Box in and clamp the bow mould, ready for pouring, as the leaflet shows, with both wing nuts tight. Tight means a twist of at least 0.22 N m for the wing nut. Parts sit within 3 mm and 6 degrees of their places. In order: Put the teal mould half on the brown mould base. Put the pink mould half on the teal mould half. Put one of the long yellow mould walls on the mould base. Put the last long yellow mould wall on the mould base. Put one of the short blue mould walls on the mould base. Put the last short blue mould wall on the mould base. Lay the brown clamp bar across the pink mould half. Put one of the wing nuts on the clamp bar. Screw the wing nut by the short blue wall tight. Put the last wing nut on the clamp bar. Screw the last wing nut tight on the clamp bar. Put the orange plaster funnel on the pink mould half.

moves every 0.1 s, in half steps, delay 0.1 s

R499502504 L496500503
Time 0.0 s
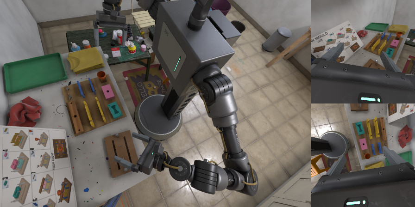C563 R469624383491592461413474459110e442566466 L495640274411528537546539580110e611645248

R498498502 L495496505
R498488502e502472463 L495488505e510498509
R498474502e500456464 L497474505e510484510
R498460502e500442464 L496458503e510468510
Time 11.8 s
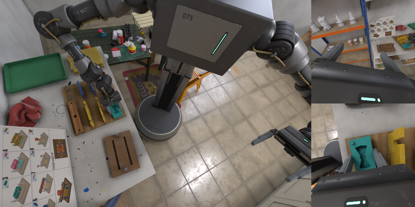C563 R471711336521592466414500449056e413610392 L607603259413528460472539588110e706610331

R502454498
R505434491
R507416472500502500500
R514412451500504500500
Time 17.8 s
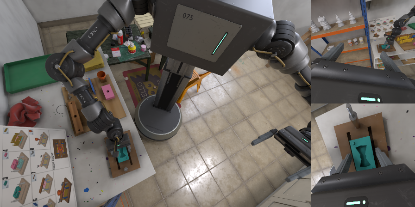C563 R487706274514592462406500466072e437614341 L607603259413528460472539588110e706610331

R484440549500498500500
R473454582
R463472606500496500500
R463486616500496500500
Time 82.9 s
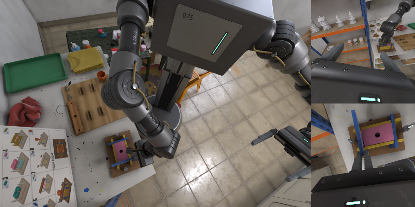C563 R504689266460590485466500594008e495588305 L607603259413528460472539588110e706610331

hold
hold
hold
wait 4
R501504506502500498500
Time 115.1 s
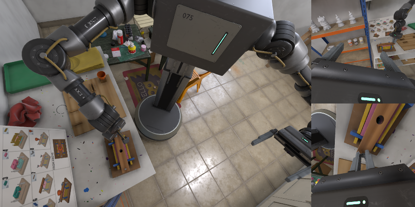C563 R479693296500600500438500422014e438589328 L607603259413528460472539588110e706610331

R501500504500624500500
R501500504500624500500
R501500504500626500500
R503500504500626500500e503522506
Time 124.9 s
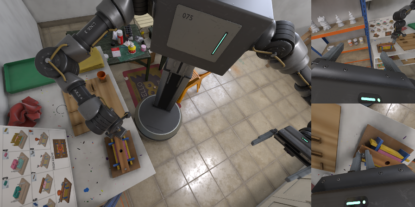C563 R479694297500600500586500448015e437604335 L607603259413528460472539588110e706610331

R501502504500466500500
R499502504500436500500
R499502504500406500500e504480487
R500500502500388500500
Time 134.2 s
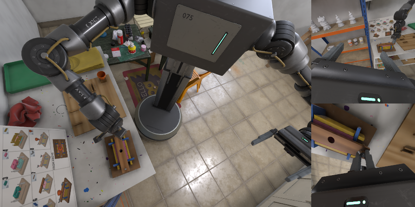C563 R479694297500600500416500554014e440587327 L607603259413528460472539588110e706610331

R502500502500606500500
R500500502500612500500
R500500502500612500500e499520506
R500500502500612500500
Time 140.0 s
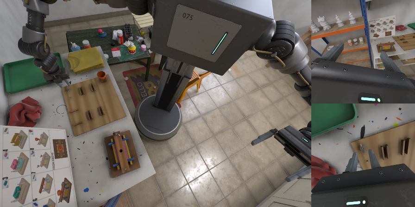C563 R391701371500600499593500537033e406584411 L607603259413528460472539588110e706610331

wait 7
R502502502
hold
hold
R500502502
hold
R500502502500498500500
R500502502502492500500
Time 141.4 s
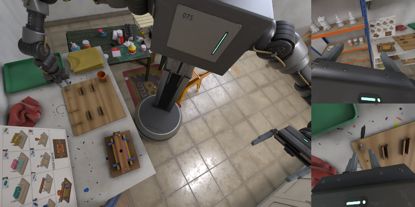C563 R391702371500600499593500537033e406585411 L607603259413528460472539588110e706610331

R498508502502488500496
R498522502502486500500e498512464
R500536502500488500493
R500546500
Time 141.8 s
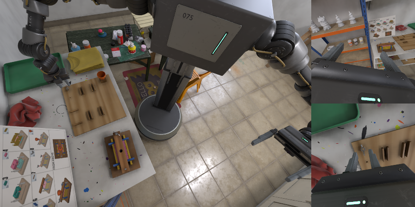C563 R391703371500600501590499543031e406585409 L607603259413528460472539588110e706610331

R501546504
R501536504
R501520504
hold
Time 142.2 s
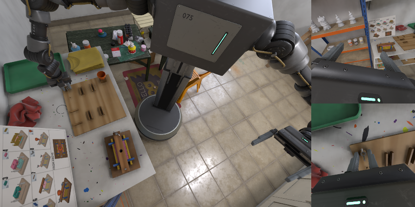C563 R391711371500600501589499545026e406590404 L607603259413528460472539588110e706610331

hold
hold
R500502502500500500481
hold
hold
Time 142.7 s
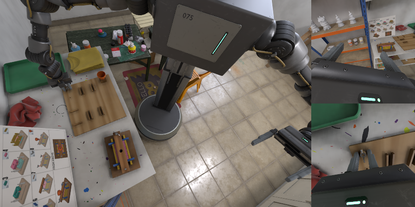C563 R391712371500600500589500545026e406590404 L607603259413528460472539588110e706610331

hold
hold
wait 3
R502490502
R504478499500498500500
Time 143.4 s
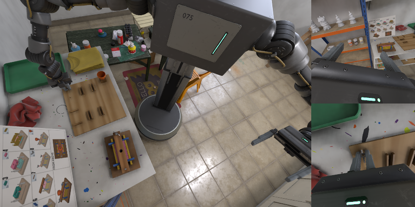C563 R391712371500600501589499545015e406590404 L607603259413528460472539588110e706610331

R512466488500490502500
R526462473500478500500
R548462447500460500500
R563468430500446500500
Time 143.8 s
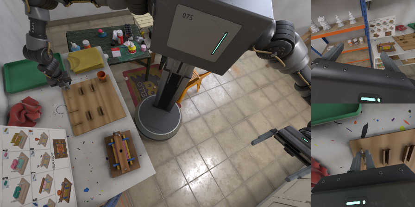C563 R393707368500600501586500551015e406587406 L607603259413528460472539588110e706610331

R575474418500436500500
R579480416500432500500
R579482414500432500500e505510410
R580484411500432500500e508506403
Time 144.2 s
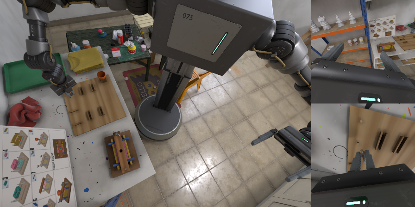C563 R406701353500600500559500581015e406587398 L607603259413528460472539588110e706610331

R579484414500434500500e513506398
R581484413500432500500
R579484414500434500500
R579484414500434500500
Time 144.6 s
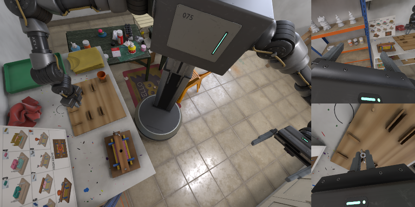C563 R422697336499600500517500599015e407587382 L607603259413528460472539588110e706610331

R579484414500434500500
R579484414500432500500e542494387
R579484416500434500500
R581482413498432500500
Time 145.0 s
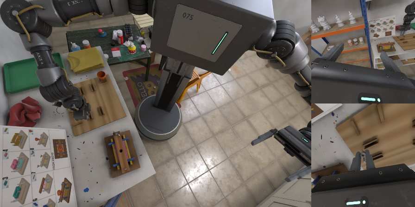C563 R437694319499600500472500596015e413588363 L607603259413528460472539588110e706610331

R581482413500432500500
R579484416500434500500
R579482416500434500500
R581482415498432500500
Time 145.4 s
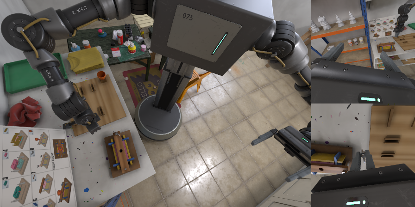C563 R452691301499600500432500573015e423586344 L607603259413528460472539588110e706610331

R579484414498432500500
R579484414498434500500e593482413
R579482414500434500500e601482416
R579482416498434500500
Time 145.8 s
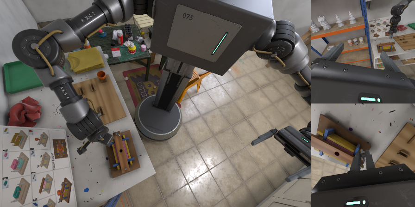C563 R467687284500600499406500535015e438583327 L607603259413528460472539588110e706610331

R579484416498432500500
R577486418498434500500
R574490421500436500500
R567496428500442500500
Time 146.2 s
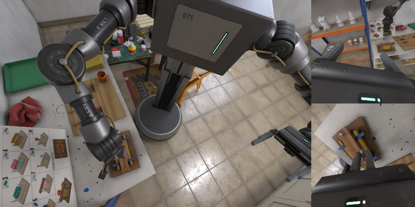C563 R483684266500600499400500490015e458580314 L607603259413528460472539588110e706610331

R555508442498454500500
R540520461498466500500e590542479
R519524483498482500500e559544488
R506520497
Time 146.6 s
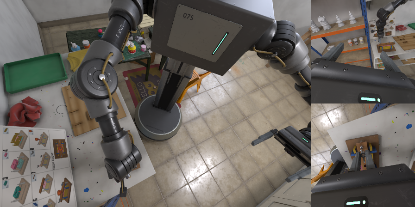C563 R494685254500600499409500459015e477583307 L608603259413528460472539588110e706610331

R497512505
hold
R501504508
hold
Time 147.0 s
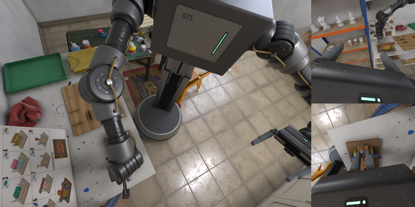C563 R495688253501600499410500456015e479586307 L607603259413528460472539588110e706610331

hold
hold
hold
hold
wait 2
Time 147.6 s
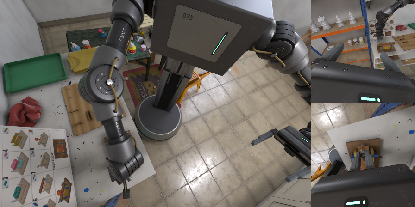C563 R495688253501600499410500456015e479586307 L607603259413528460472539588110e706610331

hold
R499500506
hold
R497500509
R498500511
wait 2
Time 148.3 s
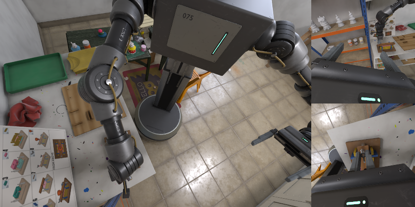C563 R495688253500600499410500456015e479586307 L607603259413528460472539588110e706610331

hold
R501502506500498502500
R501504504502498502500
R503508506502498500500
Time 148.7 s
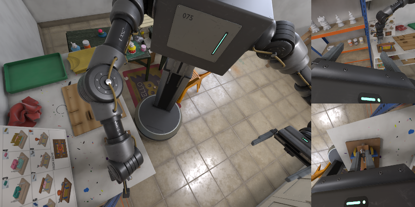C563 R495688253500600499411499455015e479586307 L607603259413528460472539588110e706610331

R503510506
R501514506500498500500e526532500
R499514506e526534500
R499516508
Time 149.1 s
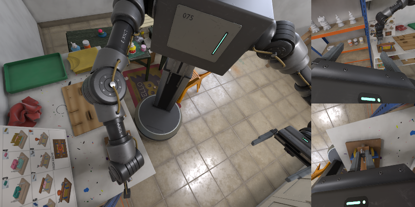C563 R495690253500600500411500454015e481588307 L607603259413528460472539588110e706610331

R499516508
R499520508
R500520510
hold
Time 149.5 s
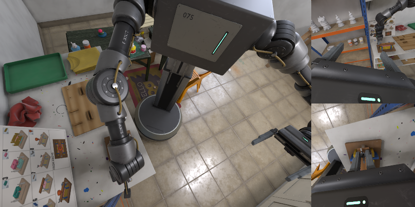C563 R495692252500600499411500454016e482591307 L608603260413528460472539588110e706610331

hold
hold
R498498511
R498486511
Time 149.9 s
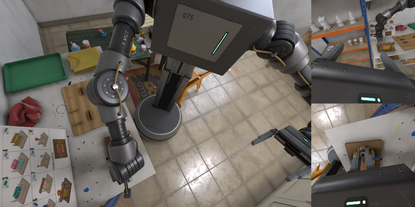C563 R495693253500600499411500454015e482591308 L607603259413528460472539588110e706610331

R499478506
R499478506
R499486508
R499492508
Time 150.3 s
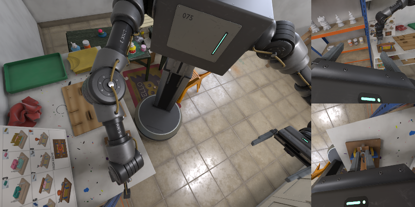C563 R495689253500600500411500454015e481589307 L607603259413528460472539588110e706610331

hold
hold
hold
R501500508
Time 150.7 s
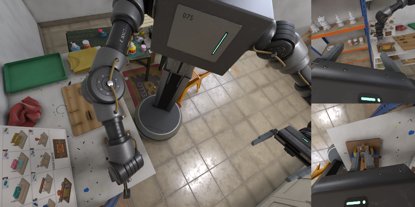C563 R495688253500600500411500454015e480588307 L607603259413528460472539588110e706610331

hold
hold
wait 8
R499500506498500498500
R499502506493502497500
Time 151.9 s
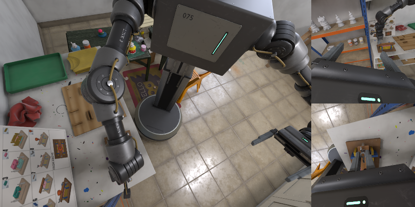C563 R495688253500600500411500454015e480588307 L607603259413528460472539588110e706610331

R499502506487502494500
R499504506480500489500
R499504504473500486500
R499504504469502483500
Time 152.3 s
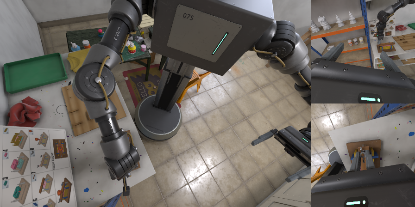C563 R495689253504600492411500455015e471587310 L607603259413528460472539588110e706610331

R501502504464502482500
R502502502464502482500
R502502502467502483500
R502502502469502483500
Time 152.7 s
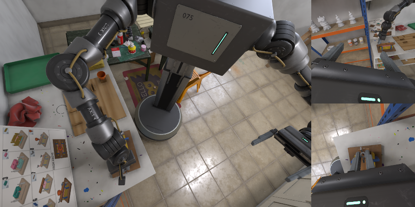C563 R495689253514594470410500456015e454589317 L607603259413528460472539588110e706610331

R503502504473500486500
R501502504480500489500
R501500504486500492500
R500500502491502495500
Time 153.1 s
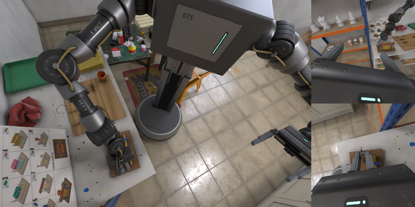C563 R495690253522586454410500456015e444594325 L607603259413528460472539588110e706610331

hold
R500502502498500500500
hold
hold
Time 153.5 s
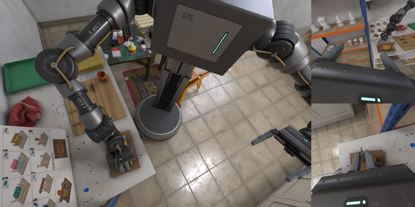C563 R495690253524584450410500457015e443596327 L607603259413528460472539588110e706610331

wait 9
R502500502
hold
hold
hold
R500504502498500498500
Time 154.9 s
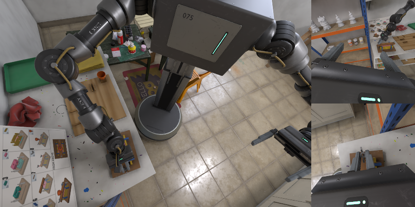C563 R495690253524584450410500457015e443596327 L607603259413528460472539588110e706610331

R500508500496498499500
R500514502496498499500
R500516502
R501514504
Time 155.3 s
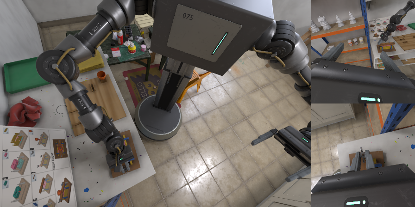C563 R495691252525582449410500456015e443597327 L607603259413528460472539588110e706610331

R501512504
R502512502
hold
hold
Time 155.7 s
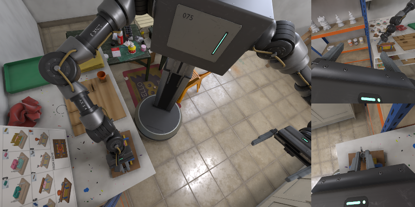C563 R495693252525582449410500456015e443599327 L607603259413528460472539588110e706610331

hold
hold
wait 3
R502500502500500500515
hold
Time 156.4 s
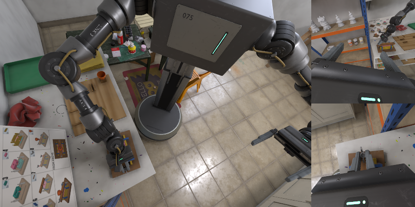C563 R495693252525582449410500456015e443599327 L607603259413528460472539588110e706610331

hold
hold
hold
R499500504502500502500
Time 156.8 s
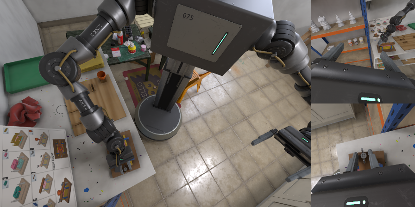C563 R496693252525582449410500456030e443599327 L607603259413528460472539588110e706610331

R499500504509500507500
R500500502518500509500
R503500504526500512500
R501500504531500515500
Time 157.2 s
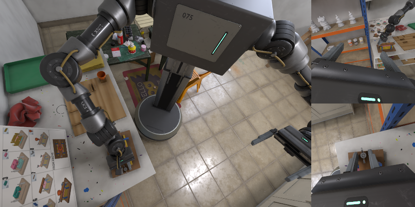C563 R495693252521587456410500456030e446597325 L607603259413528460472539588110e706610331

R499500504536500518500
R499502506536500518500
R499500506536500518500
R499500508533500517500
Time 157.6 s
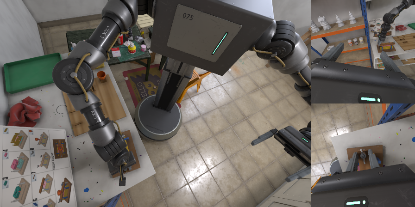C563 R495694253511597477410500456030e458592316 L607603259413528460472539588110e706610331

R499498508531500515500
R499498508524500512500
R501498508518500509500
R499498508511500506500
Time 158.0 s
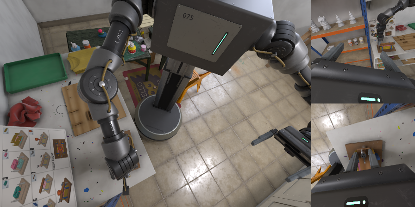C563 R495693253503600496410501456030e475591309 L607603259413528460472539588110e706610331

hold
R497500507503500504500
hold
hold
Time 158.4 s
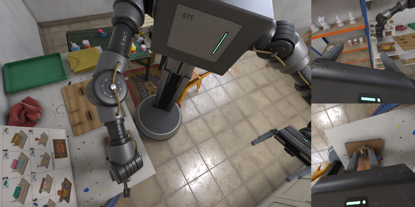C563 R495693253500600500410500456030e482592308 L607603259413528460472539588110e706610331

R499500508
hold
hold
hold
hold
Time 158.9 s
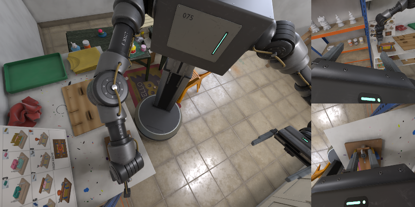C563 R495693253500600500410500456030e482592308 L607603259413528460472539588110e706610331

hold
hold
hold
R500500510
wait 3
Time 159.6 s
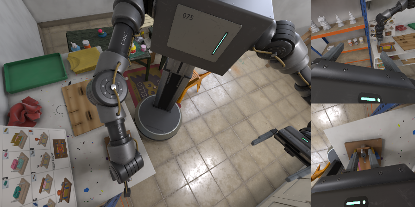C563 R495693253500600500410500456030e482592308 L607603259413528460472539588110e706610331

R497500509500500500492
R498500511500500500476
hold
hold
hold
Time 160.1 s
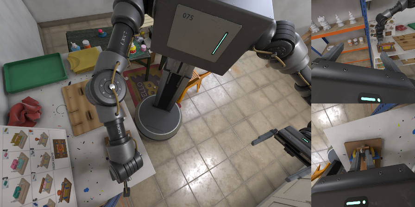C563 R495693254500600500410500456015e481592308 L607603259413528460472539588110e706610331

hold
R499502508
hold
R499504508
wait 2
R499504508500516500500
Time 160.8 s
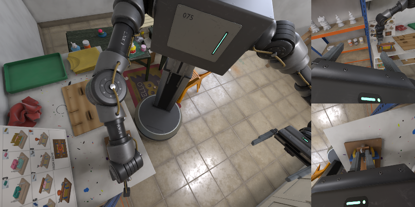C563 R495693254500600500410500456015e481592308 L607603259413528460472539588110e706610331

R499504508500538500500
R499504508500572500500
R499504508500602500500
R499504508500620500500
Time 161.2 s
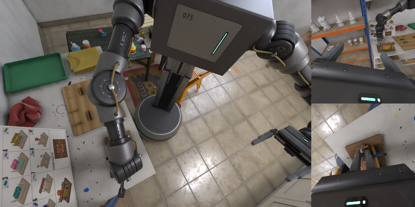C563 R495693254500600500401500486015e481593308 L607603259413528460472539588110e706610331

R499502508500626498500
R499502508500626500500
R499502508500624500500
R500502510500624500500
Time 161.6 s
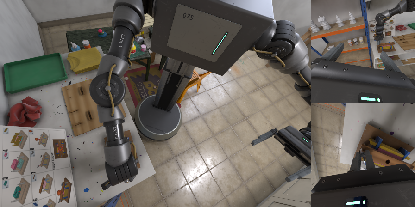C563 R495693254500600500423500564015e482598309 L607603259413528460472539588110e706610331

R500502510500624500500
R500502510500624500500
R500502510500624500500
R500502510500624500500
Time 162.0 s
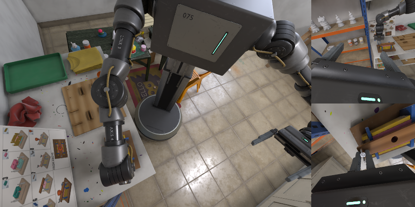C563 R495693253500600500495500600015e483601310 L607603259413528460472539588110e706610331

R500502510500624500500
R500502510500624500500
R500502510500624500500
R500502510498624500500
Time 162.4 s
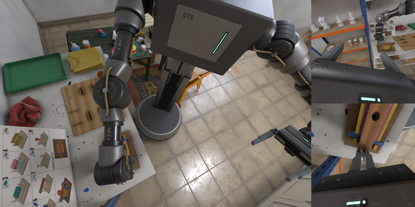C563 R495693253500600501571500571015e485603310 L607603259413528460472539588110e706610331

R500502510498624500500
R500502510500624498500
R500500512500624498500
R500500510500624500500
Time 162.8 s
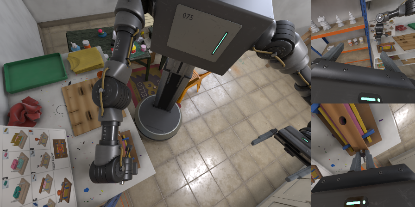C563 R495693253500600500600500495015e484606311 L607603259413528460472539588110e706610331

R500500510500616500500
R500500510500578500500
R500500510498534500500
hold
